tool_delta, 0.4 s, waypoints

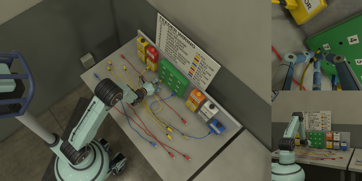R 92 1274 612, 66 41 63, 75 -45 -49, 8, tips 0 -16 145, 5 4 142, -12 8 145. Base. Camera 1343, -5 92 40, 100 5 0

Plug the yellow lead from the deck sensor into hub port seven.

R503502509503501498492t500507497i500499499m506491495 B500500500
